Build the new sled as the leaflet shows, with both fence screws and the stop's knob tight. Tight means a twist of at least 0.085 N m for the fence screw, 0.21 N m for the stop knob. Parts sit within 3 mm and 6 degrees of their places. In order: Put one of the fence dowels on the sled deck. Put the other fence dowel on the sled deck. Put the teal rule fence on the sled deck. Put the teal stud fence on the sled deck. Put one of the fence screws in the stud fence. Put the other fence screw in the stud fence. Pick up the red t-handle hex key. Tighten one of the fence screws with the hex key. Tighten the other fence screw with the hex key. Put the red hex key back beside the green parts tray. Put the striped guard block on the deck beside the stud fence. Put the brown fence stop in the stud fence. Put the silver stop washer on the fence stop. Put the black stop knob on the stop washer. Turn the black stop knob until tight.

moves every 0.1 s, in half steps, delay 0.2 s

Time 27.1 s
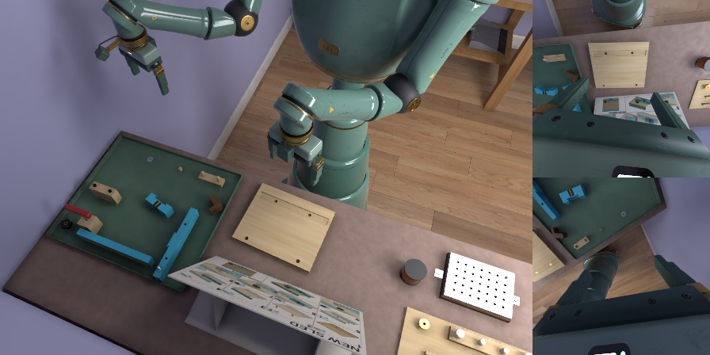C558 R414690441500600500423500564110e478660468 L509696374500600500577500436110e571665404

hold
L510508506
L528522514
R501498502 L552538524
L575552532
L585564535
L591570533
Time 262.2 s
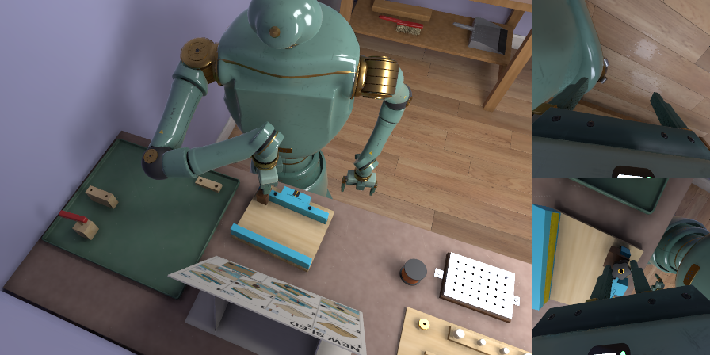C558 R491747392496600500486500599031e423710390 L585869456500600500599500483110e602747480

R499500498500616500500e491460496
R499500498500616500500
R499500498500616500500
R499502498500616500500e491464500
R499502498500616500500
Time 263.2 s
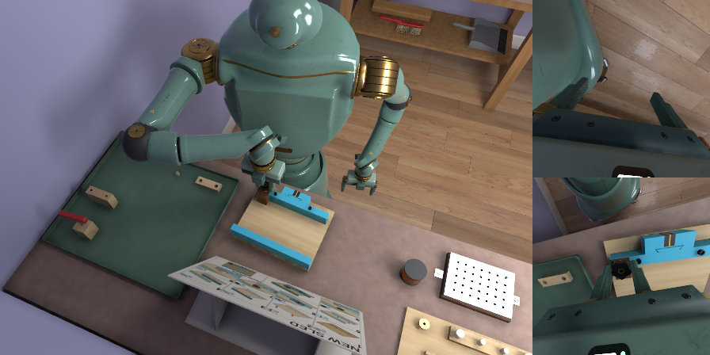C558 R491747392502600503588500452031e418688389 L585869456500600500599500483110e602747480

R498502501500614500500
R499502503500614500500
R499502503500616500500e508466502
R499502503500616500500
R499500503500616500500
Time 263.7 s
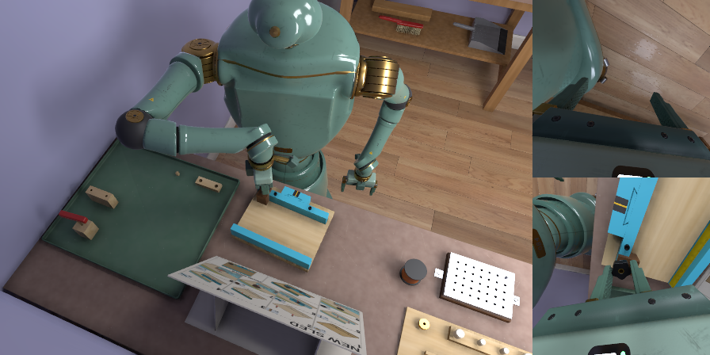C558 R491747392504600499485499401031e419675390 L585869456500600500599500483110e602747480

R499500503500614500500
R499500503500614500500
R501500502502616499500
R501500502502616499500
R501502502500616500500
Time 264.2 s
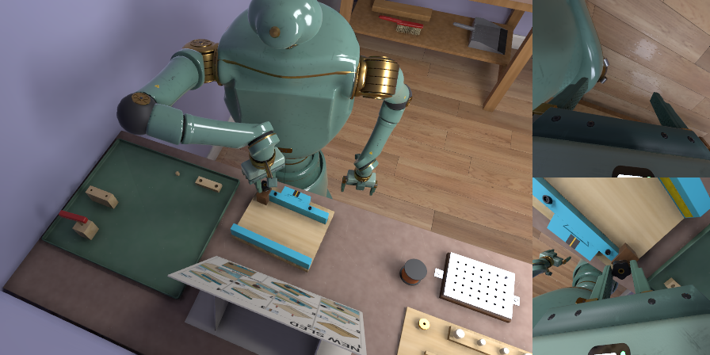C558 R491747392501600496405500470031e425661392 L585869456500600500599500483110e602747480

R501502502500616500500
R501502502500616500500e532460512
R503500501500608500500
R503500501500566500500
R503500501500522500514
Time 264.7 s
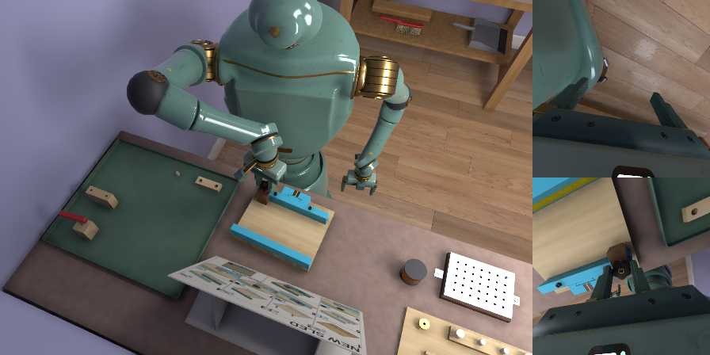C558 R491747392497600497423500564031e432651394 L585869456500600500599500483110e602747480

R501500502500502500511
hold
hold
R500500500500492500500
R500500500500452500500
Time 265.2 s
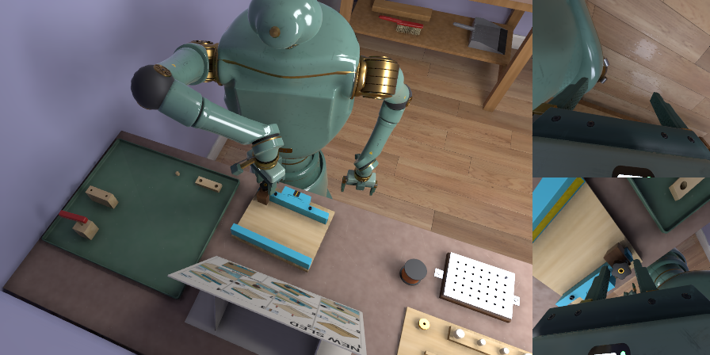C558 R491747392497600498437500577042e435648396 L585869456500600500599500483110e602747480

R500500500500408500500
R498500501500388500500
R498500501500384500500
R500500500500386500500e465554485
R500500500500386500500
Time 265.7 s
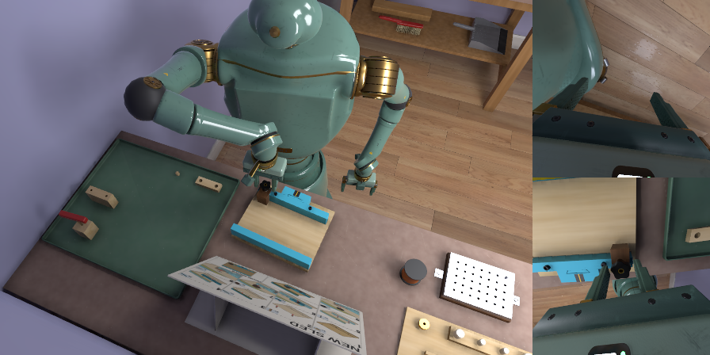C558 R491747392499600496402500518042e430655393 L585869456500600500599500483110e602747480

R497500499500386500500
R498500501500386500500
R500500500500386500500
R500500500500386500500
R500500500500386500500
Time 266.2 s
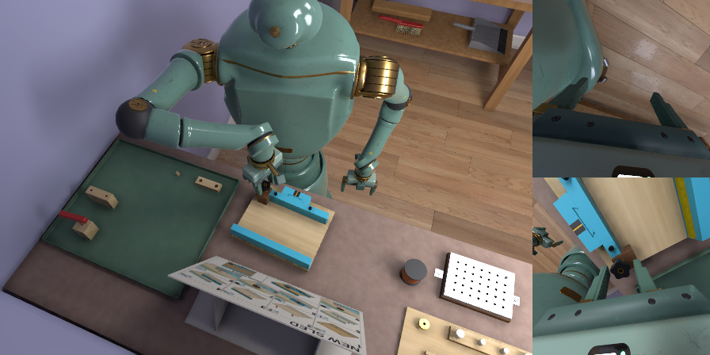C558 R491747392503600498448500414042e420670390 L585869456500600500599500483110e602747480

R500498500500386500500
R498498501498386501500e491546496
R498500501498386501500
R500502500500386500500
R502500499500386500500
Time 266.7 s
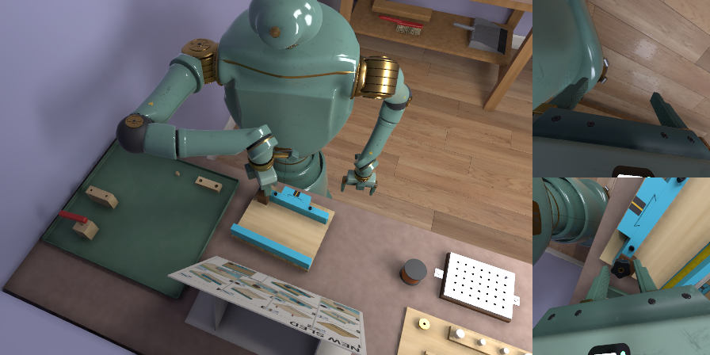C558 R491747392503600501543500410042e417680390 L585869456500600500599500483110e602747480

R503498501500386500500
R501500502500386500500
R500500500500386500500e506544499
R501500502500386500500
R501502502499386498500
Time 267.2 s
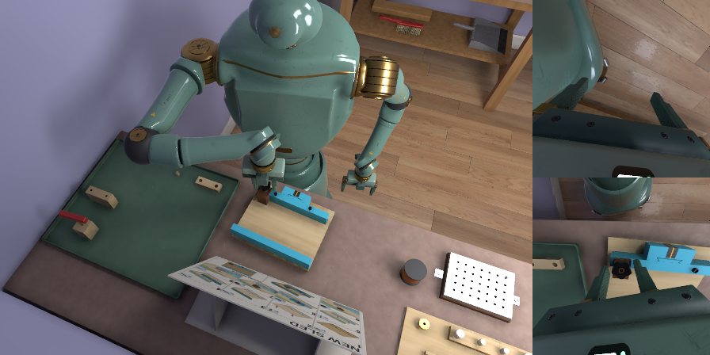C558 R491747392500600504600500498042e418690389 L585869456500600500599500483110e602747480

R501502502500386500500
R500500500500386500500e512540500
R500498500500386500500
R501500502500386500500
R502500504500394500500e511540508
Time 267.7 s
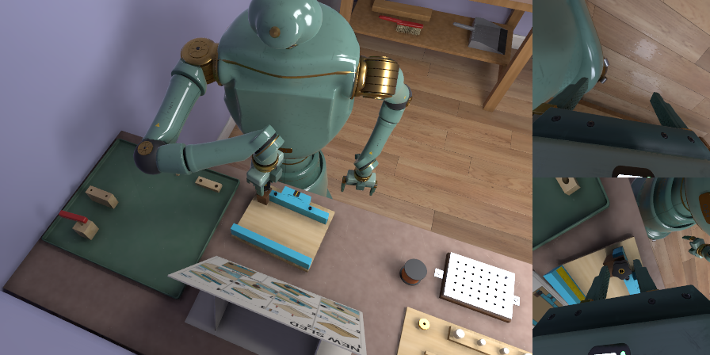C558 R491747392497600502547499588042e421702389 L585869456500600500599500483110e602747480

R501500502500436500500
R500500500500478500460
R500500500500498500460
R500498500500502500460
R500498500500502500490
